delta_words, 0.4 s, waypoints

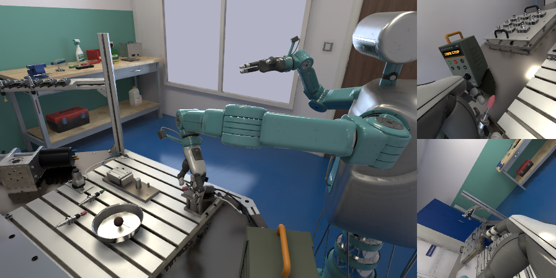R 182 162 988, -66 -5 -75, -72 32 61, 96, tips 15 -12 123, 21 106 124, 4 106 125. L -55 483 627, -26 96 -10, -62 -8 78, 37, tips 15 -11 114, 15 -83 115, 6 -43 74. Camera 1432, 1 44 90, 100 -2 0

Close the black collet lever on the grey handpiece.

R up 1 L right 3 down 2 near 2 tipaway 0 close 1t499500500i500500501m500500500
